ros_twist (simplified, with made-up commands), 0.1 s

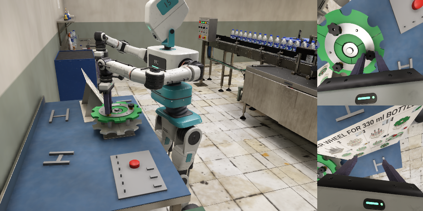R 360 -379 257, 0 0 -100, -64 -77 0, 98. L 483 52 169, 0 0 -100, 58 82 0, 38. Base. Camera 897 1263 699, -48 -79 -37, -86 52 1

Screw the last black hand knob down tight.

right_twist: {linear: {x: 0.000, y: 0.000, z: 0.000}, angular: {x: 0.00, y: 0.00, z: 0.00}}
right_gripper: {position: 0.098}
left_twist: {linear: {x: 0.000, y: 0.000, z: 0.000}, angular: {x: 0.00, y: 0.00, z: -0.23}}
left_gripper: {position: 0.049}
cmd_vel: {linear: {x: 0.000, y: 0.000}, angular: {z: 0.00}}
